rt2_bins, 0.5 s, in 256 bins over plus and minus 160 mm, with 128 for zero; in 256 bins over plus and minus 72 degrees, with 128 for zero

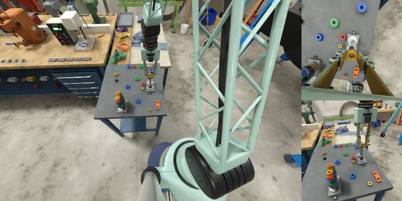R 651 179 197, 0 0 -100, 0 -100 0, 44. Camera 48 206 793, 51 -3 -86, -5 -100 0

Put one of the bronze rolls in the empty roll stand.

0 128 128 103 128 128 128 204
